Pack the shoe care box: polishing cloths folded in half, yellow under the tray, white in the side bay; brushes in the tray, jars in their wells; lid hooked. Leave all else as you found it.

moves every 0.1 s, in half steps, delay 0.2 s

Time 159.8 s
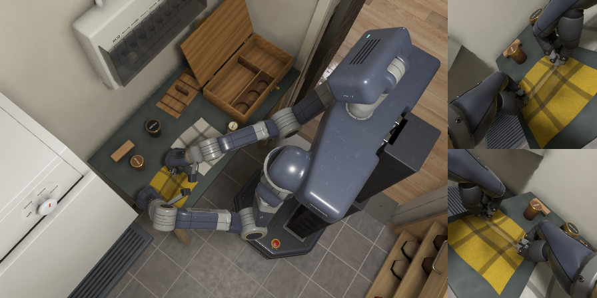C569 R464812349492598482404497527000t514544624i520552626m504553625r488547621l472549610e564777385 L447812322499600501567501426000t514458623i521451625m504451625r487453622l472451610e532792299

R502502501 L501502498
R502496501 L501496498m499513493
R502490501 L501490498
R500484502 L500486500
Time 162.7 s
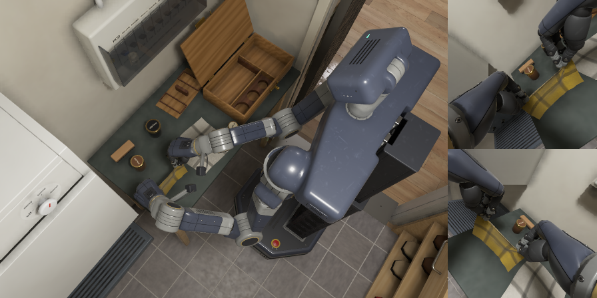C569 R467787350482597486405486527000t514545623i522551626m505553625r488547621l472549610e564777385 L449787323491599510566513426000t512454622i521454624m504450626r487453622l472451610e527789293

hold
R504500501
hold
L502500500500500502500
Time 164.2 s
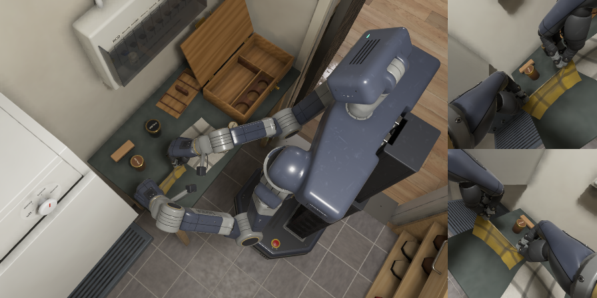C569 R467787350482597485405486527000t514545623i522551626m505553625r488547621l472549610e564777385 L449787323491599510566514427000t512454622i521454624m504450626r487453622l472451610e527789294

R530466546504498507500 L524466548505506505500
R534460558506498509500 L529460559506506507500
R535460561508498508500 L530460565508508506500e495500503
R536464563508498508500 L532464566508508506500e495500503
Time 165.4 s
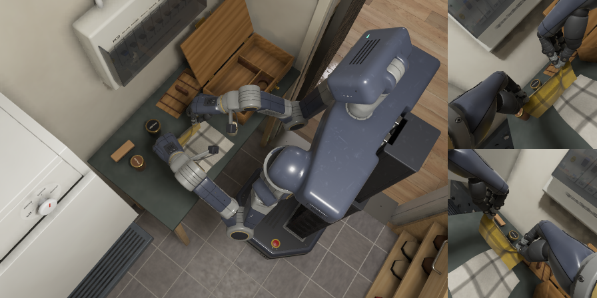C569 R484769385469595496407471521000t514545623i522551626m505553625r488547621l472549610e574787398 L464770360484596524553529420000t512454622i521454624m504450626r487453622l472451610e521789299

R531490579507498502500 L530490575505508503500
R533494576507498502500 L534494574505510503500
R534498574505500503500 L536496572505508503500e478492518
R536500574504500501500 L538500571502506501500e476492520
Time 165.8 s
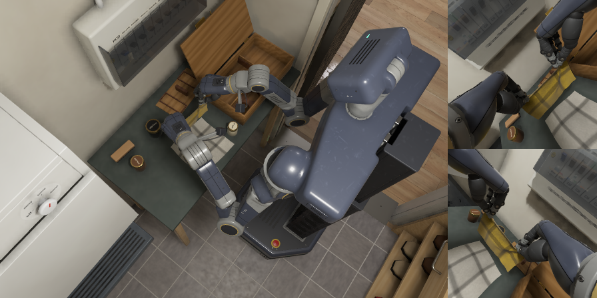C569 R491765405467594500407467519000t514545623i522551626m505553625r488547621l472549610e578789404 L471766379484595528547532418000t512454622i521454624m504450626r487453622l472451610e514787304

R538500573 L538502573e474490529
R541500575502500500500 L541500575500502500500
R543502576 L542500574500504500500
R544502574502500500500 L542502574
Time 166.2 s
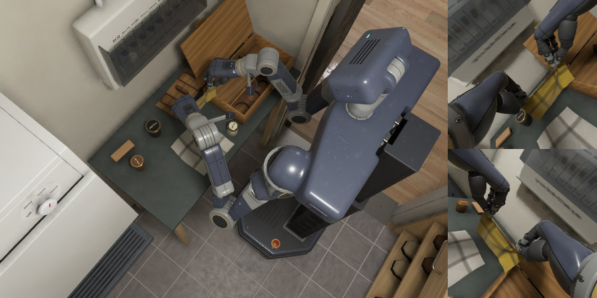C569 R499765421466594502408466518000t514545623i522551626m505553625r488547621l472549610e582790408 L479766395485594530543534416000t512453622i521454624m504450626r487453622l472451610e508785310

R544502572504500499500e507502511 L542502572502502501500
R542502572 L542500572502504501500
R542502570502500500500 L544500570
R542502570502500500500 L541502568500502500500
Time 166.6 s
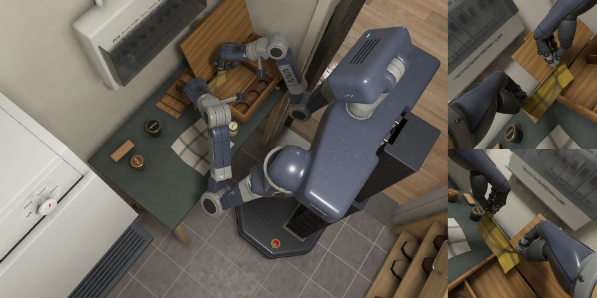C569 R507765435466594504408466517000t514545623i522551626m505553625r488547621l472549610e584791410 L487766410485594530542534416000t512453622i521454624m504450626r487453622l472451610e503782318

R540502571 L541502568500504500500e480478552
R539504569504500499500 L539502567
R533512562503500497500 L533512562500502500500
R527520553501500496500 L530520555498502499500
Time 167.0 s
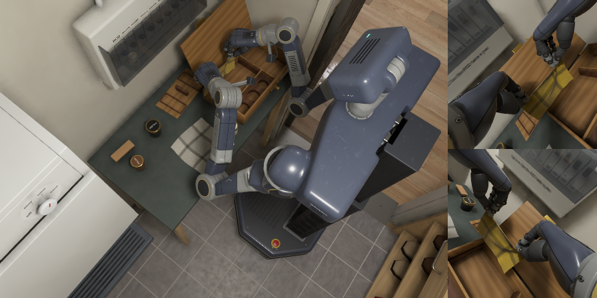C569 R516766453466594505407466516000t514545623i522551626m505553625r488547621l472549610e584790416 L497766427486594531539534414000t512453622i521454624m504450626r487453622l472451610e498777333

R520522540499502496500 L522524540496500499500
R515522527499502496500 L512522526498500499500
R507514513 L507514513t509470481
R502506501 L502506501500500500500
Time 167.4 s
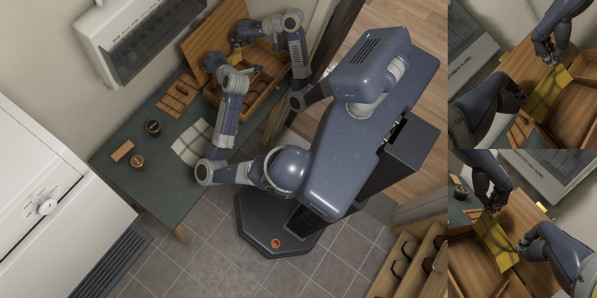C569 R522770464469595506407468517000t514545623i522551626m505553625r488547621l472549610e585790419 L502770438487595528539531413000t512451621i521456623m504449627r487453622l472451610e499775340

hold
hold
hold
hold
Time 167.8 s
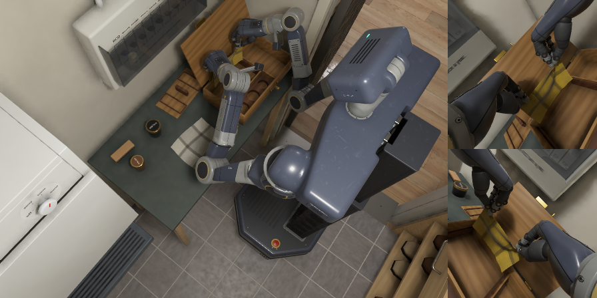C569 R522771465470595505406469517000t514545623i522551626m505553625r488547621l472549610e585790419 L502771439487595528539531413000t512451621i521456623m504449627r487453622l472451610e499775340

R501500498
R501498498 L501500496
hold
L500502498
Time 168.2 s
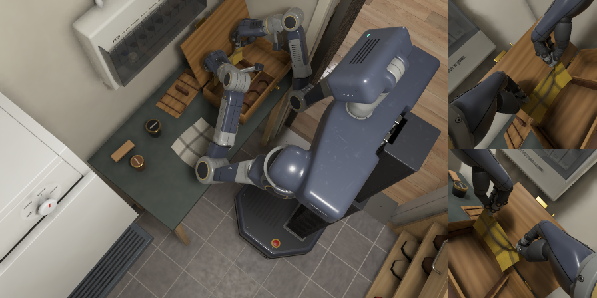C569 R522771465470595505406469517000t514545623i522551626m505553625r488547621l472549610e585790419 L502771439487595528539531413000t512451621i521456623m504449627r487453622l472451610e499775340

hold
hold
hold
hold
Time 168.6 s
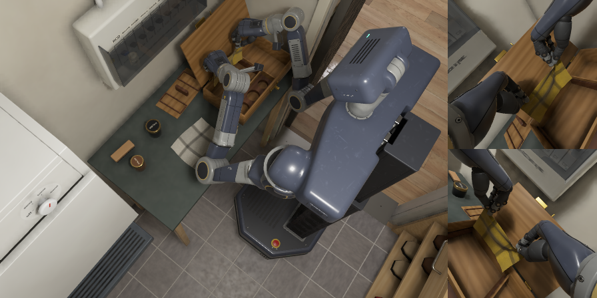C569 R522770464470595505406469517000t514545623i522551626m505553625r488547621l472549610e585790419 L502771439487595528539531413000t512451621i521456623m504449627r487453622l472451610e499775340

hold
R498508500 L498508500
R495516503 L495516503
R491524506 L491524506
R489530507500500498500 L490528509498500499500
R491532506 L491532506
R493532506 L495532505e504506491
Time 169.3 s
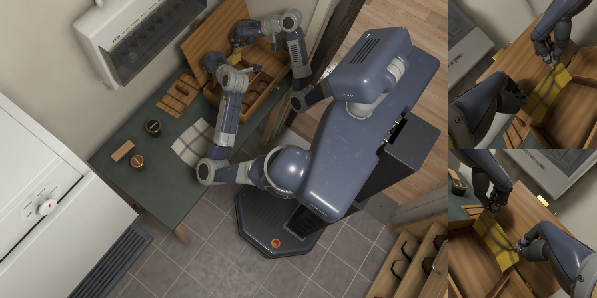C569 R520774466470595505406469517000t514545623i522551626m505553625r488547621l472549610e586791417 L501775440488595528539531413000t512451621i521456623m504449627r487453622l472451610e500777339

R497532503501498498500 L496532501
R498532500 L498532500498500500500
R500534500500500498500 L498534500496500499500
R502534500499502496500 L500532500
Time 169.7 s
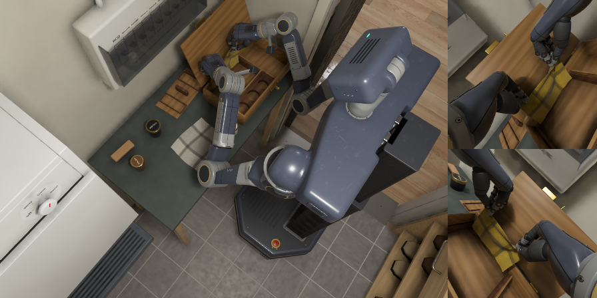C569 R519780467471596505406471516000t514545623i522551626m505553625r488547621l472549610e588792416 L499781441488596527539529413000t512451621i521456623m504449627r487453622l472451610e501778337

R507532496499500494500 L507532494495500497500
R512528489500500492500 L514530488491500496500
R517524486499500488500 L520524487489500497500
R519522483499500488500 L521522485488500495500
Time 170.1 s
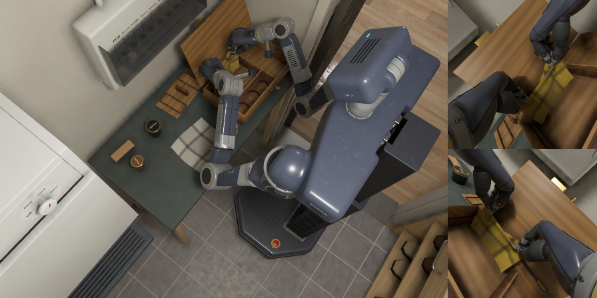C569 R519787467474597504405474517000t514545623i522551626m505553625r488547621l472549610e591793414 L499788441489597524539526412000t512451621i521456623m504449627r487453622l472451610e503780336

R521520483497500488500 L521522485488500495500
R521522483497500488500 L521522485488500495500
R519522485499500488500 L521522485491500496500
R519524485499500488500 L521522485491500496500
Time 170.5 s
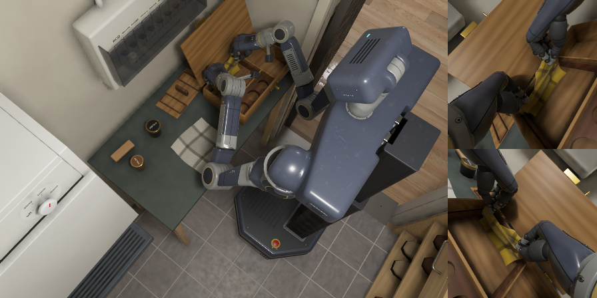C569 R523792463483598503403482517000t514545623i522551626m505553625r488547621l472549610e594794412 L504793438493599516540517410000t512451621i521456623m504449627r487453622l472451610e504781337

R519524483497500488500 L519522485488500495500
R519524483497500488500 L517524486488500495500
R517524486499500486500 L517526486488500495500e497498503
R518526488499500486500 L518526488486500495500
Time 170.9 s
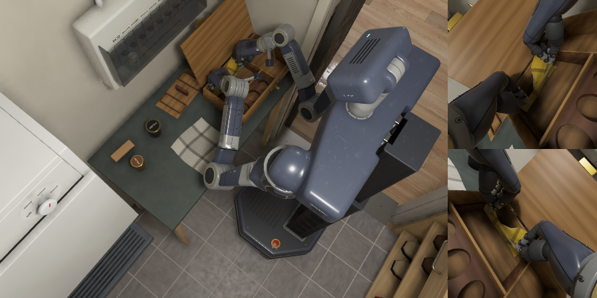C569 R527797460491600501402491517000t514545623i522551626m505553625r488547621l472549610e596795410 L508798435497600508540509409000t512451621i521456623m504449627r487453622l472451610e505782337

R515526486499500486500 L516526488486500495500
R516526488499500486500 L518526488488500495500
R514526488497500488500 L514528488488500495500
R510526491498500490500 L510526491489500497500
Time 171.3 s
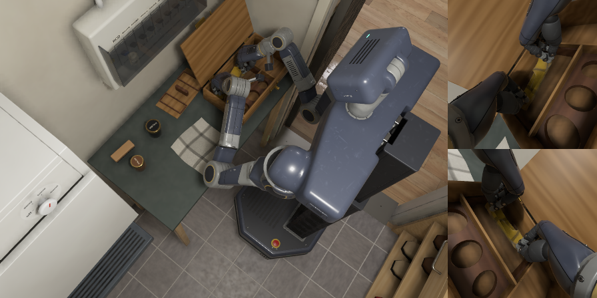C569 R531803457502600500402501518000t514545623i522551626m505553625r488547621l472549610e598795409 L512803432501600498540498409000t512451621i521456623m504449627r487453622l472451610e505781338

R507522496498500492500 L507522494493500498500
R503516497 L503516495496500499500
R503508497501500498500 L501510496
R504504499
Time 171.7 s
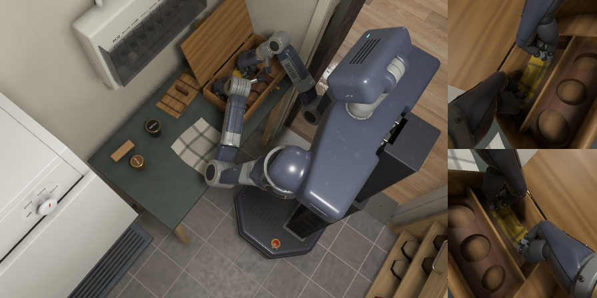C569 R533808455509600498402509518000t514545623i522551626m505553625r488547621l472549610e599795408 L514808430504600491540491409000t512451621i521456623m504449627r487453622l472451610e506782339

hold
hold
Rt506533480i497477488m500489494r500501500l499502500 Lt508474485i498516492m501513493r500499500l500499500
Rt503516491i499492496m500497497r500507501l498509501 Lt506490495i500500499m501503496r500493500l500495500
Rt501494499i500506499m500506499r500511500l499512501 Lt503510502i500488501m499493498r500490500l500488500
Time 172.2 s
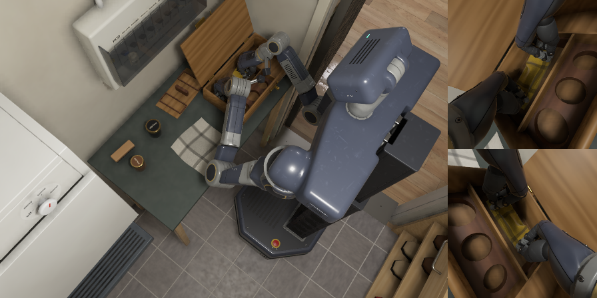C569 R533809455510599499402510518000t514545623i522551626m505553625r488547621l472549610e600796408 L514809430504599490540490409000t512451621i521456623m504449627r487453622l472451610e506782339

Rt501486501i500507499m500509500r500515501l500512500 Lt503518504i500484502m498493498r500487500l500487500
Rt501484502i499511499m500508501r500509500 Lt504522505i501482502m499492500
Ri499509500l501504499 Lt505522505i500484502m499495500r500494500l501495500
R500500498t500497501i499504501m500501501 Lt501508501i500495500
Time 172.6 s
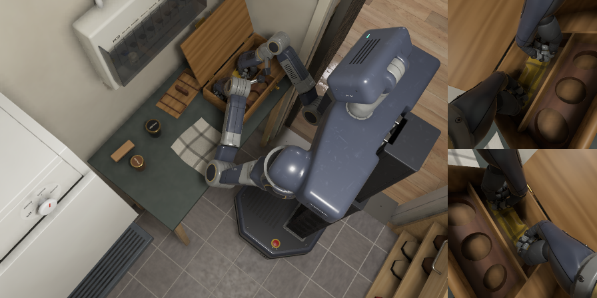C569 R534809455510599499402510518007t515537623i522557625m504560625r487561622l472562610e600796408 L514809430504599490540489409002t513460622i521444625m505441625r487441622l472438610e506782339

L502500500t499499500i499501500l500499500
Rm500499500 Li500503500
Lt500494499i500501500m500501500r500505500l500504500
Lt500491498i500503499m500503499l500505500
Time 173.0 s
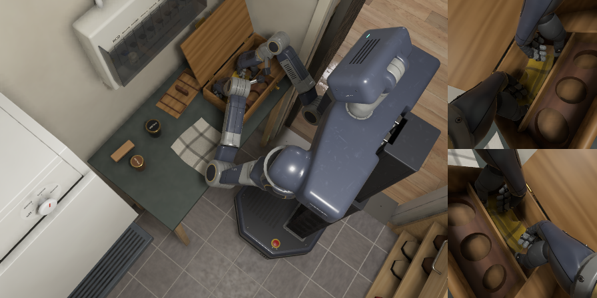C569 R533809455510599499402510518017t515530625i521563626m504563626r487563622l473564609e599796408 L514809430504599490540489409019t515471625i521436626m504437625r487437622l473435610e506782339

Lt499500500i500501500m501500500r500499500l500499500
Lt500503501m500499500
Lt500504501
hold
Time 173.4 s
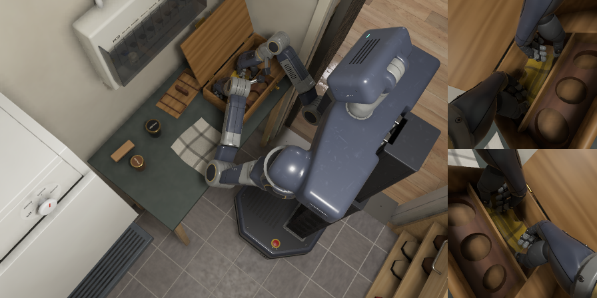C569 R533809455510599499402510518016t515531625i521563626m504562626r487563622l473564609e599796408 L514809430504599490540489409011t515465623i521438625m504439625r487440622l472438610e506782339

hold
R502494500499500502500 L500494500502500501500
R500484500499500506500 L498484500506500501500
R498474500502500508500 L498474500509500502500
R500468502502500508500 L500468498507500504500
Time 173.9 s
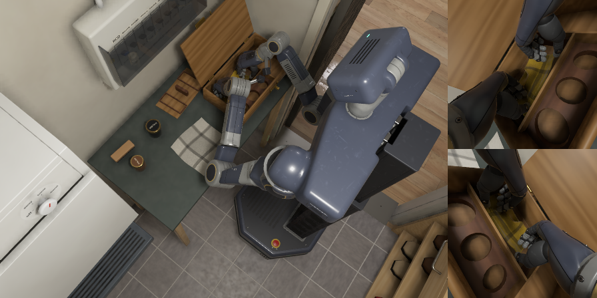C569 R533808455510600498402510518016t515531625i521563626m504562625r487563622l473564609e599795408 L514809430504600491540490409016t515468624i521438625m504438625r487437622l472435610e506782339

R500466502502500508500 L500466500507500504500
R500468500501500506500 L500466500
R500470500501500506500 L500468500504500501500
R502472500 L500472500505500503500
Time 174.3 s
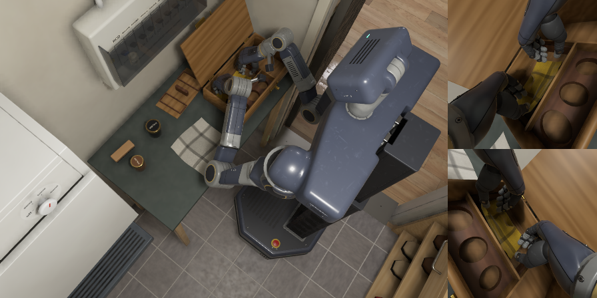C569 R533802456504600499402504518016t515531625i521563626m504562625r487563622l473564609e598795409 L513802431502600497540496409016t515469624i521438625m504438625r487437622l472435610e506781338

R501478498500500502500 L501480498
R501484498500500502500 L501484498502500501500
hold
R502498500
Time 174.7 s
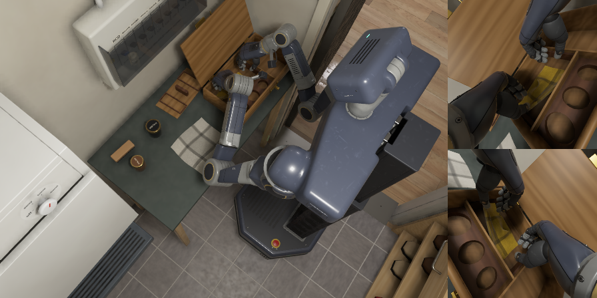C569 R533795456501600500402501518016t515531625i521563626m504562625r487563622l473564609e595794411 L513796431500600499541499409016t515469624i521438625m504438625r487437622l472435610e504780340

hold
hold
L501510498
L500518498498500499500
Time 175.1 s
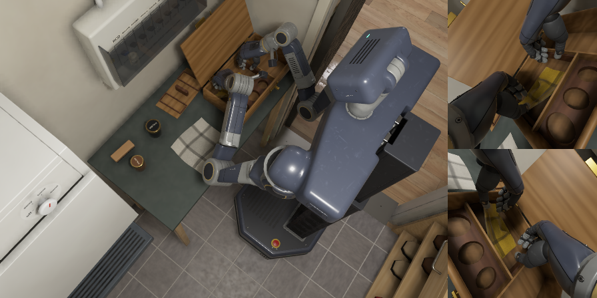C569 R533794456500600500402500518016t515531625i521563626m504562625r487563622l473564609e595794411 L513795431500600500541500409016t515469624i521438625m504438625r487437622l472435610e504780340

L499528496e500502492
L499534496498500499500
L501536496498500499500
L501536496498500499500
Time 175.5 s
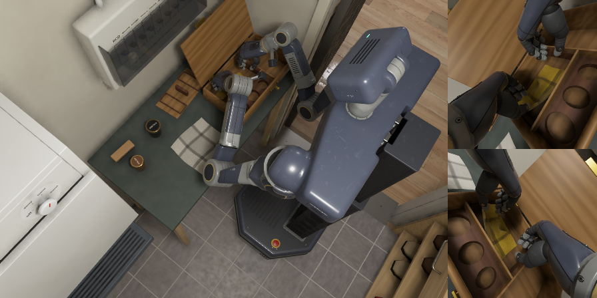C569 R533794456500600500402500518016t515531625i521563626m504562625r487563622l473564609e595794411 L513798431500600499540499409016t515469624i521438625m504438625r487437622l472435610e504781339

L501534496
L501532496
L501526498
L501518498
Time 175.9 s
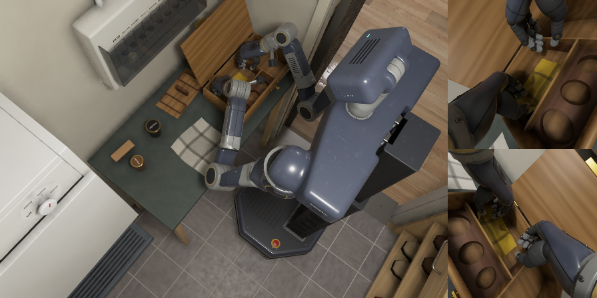C569 R533794456500600500402500518016t515531625i521563626m504562625r487563622l473564609e595794411 L512806430502600497541497409016t515469624i521438625m504438625r487437622l472435610e507783336

hold
hold
hold
L501500504t500508500i500492500m500492500r501492500l500492500
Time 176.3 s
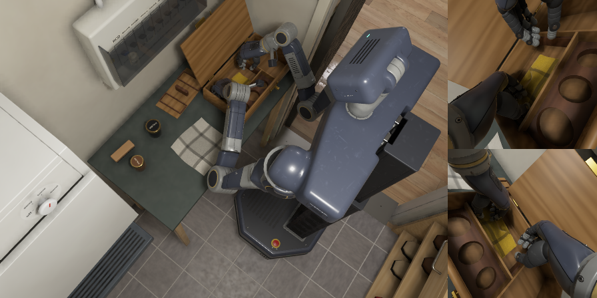C569 R533794456500600500402500518016t515531625i521563626m504562625r487563622l473564609e595794411 L512810429502600497540497409016t515469624i521438625m504438625r487437622l472435610e508784334

L498500509t500511500i500489500m500489500r501490500l501490500
L496502509r500491500l500491500
L496502507
hold
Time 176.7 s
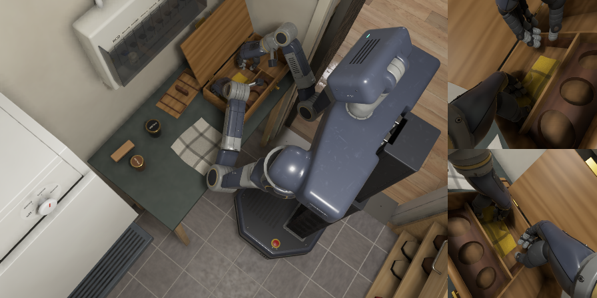C569 R533794456500600500402500518016t515531625i521563626m504562625r487563622l473564609e595794411 L512809431502600497541497409033t515477624i521429625m504429625r488429622l473427610e508784335

hold
hold
L502494500
L500486500
L500482500
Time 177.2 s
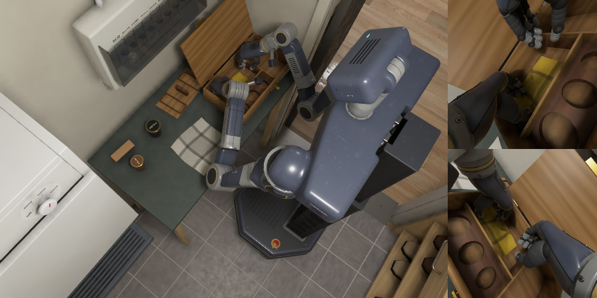C569 R533794456500600500402500518016t515531625i521563626m504562625r487563622l473564609e595794411 L511809432502600497541497409037t515479624i521427625m504427625r487426622l472424610e507783336

L500482500
L500482500
L500484498
L501490498
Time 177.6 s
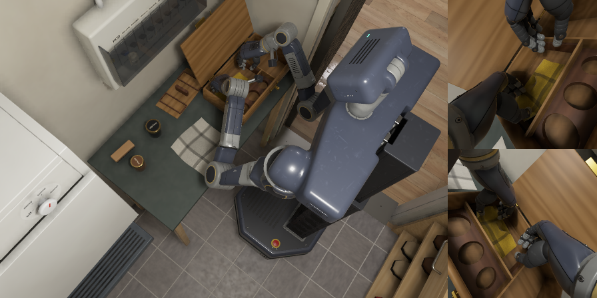C569 R533794456500600500402500518016t515531625i521563626m504562625r487563622l473564609e595794411 L511805432502600497541497409038t515479624i521427625m504427625r487426622l472424610e506782338

hold
hold
hold
R499504496500494502500 L501502498t500494500i500509500m500508500r500509500l500507500
R499506494500486502500 L501504496i500511500m500511500r500511500l500510500
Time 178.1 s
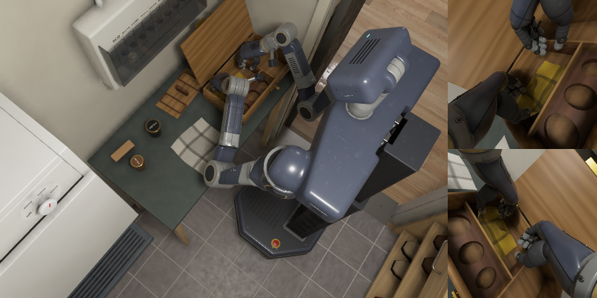C569 R533794456500600500402500518016t515531625i521563626m504562625r487563622l473564609e595794411 L511803432502600497541497409038t515479624i521427625m504427625r487426622l472424610e505781338

R498508492500478502500 L502506493502500501500t500494500i500506500m500505500r500506500l500509499
R496512491500474502500 L502506493t500495500i500503500m500504500r500504499
R496514491500472502500 L502508491502500501500t500496500
R496516491498472500500 L504510493502500501500t500498500i500503500m500501500r500505500l500504500
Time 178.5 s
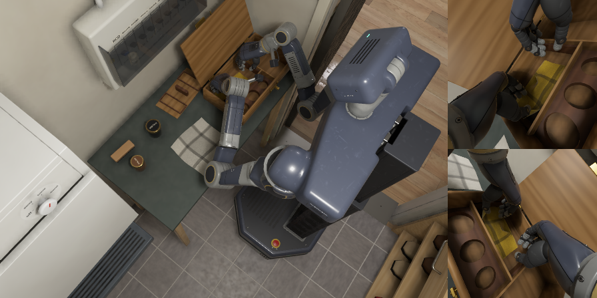C569 R532796455499600500400499505016t515531625i521563626m504562625r487563622l473564609e595794412 L511804431501600498541498409023t515473624i521436626m504435625r487435622l472434609e506782337

R496518491498476500500 L504510493502500501500t501491497i500507498m500503499r500506500l500506500
R496520493500480502500 L502510493502500501500t500498500i500500499m500501500r500499500l501499500
R498522490500488502500 L502512493i500498500
R497526488 L505514495
